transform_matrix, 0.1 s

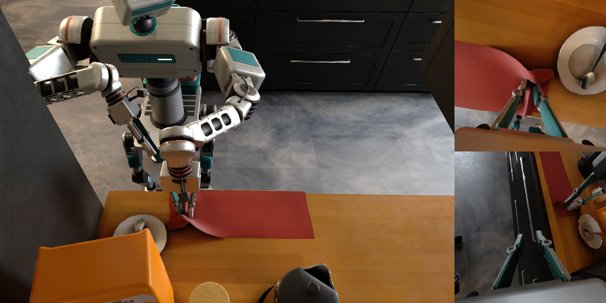R 580 62 956, 42 50 -76, 87 3 50, 31. L 797 192 930, 14 0 -99, 0 -100 1, 18. Camera 1275 317 1791, -63 -1 -77, -1 100 0
right matrix: -0.273 0.868 0.416 0.580 0.867 0.034 0.498 0.062 0.418 0.496 -0.761 0.956; gripper: 0.031
left matrix: 0.990 0.002 0.140 0.797 0.003 -1.000 -0.005 0.192 0.140 0.005 -0.990 0.930; gripper: 0.018

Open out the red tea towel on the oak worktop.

right matrix: -0.273 0.868 0.415 0.580 0.867 0.035 0.497 0.063 0.417 0.496 -0.762 0.956
left matrix: 0.990 0.002 0.140 0.797 0.003 -1.000 -0.005 0.188 0.140 0.005 -0.990 0.929; gripper: 0.036
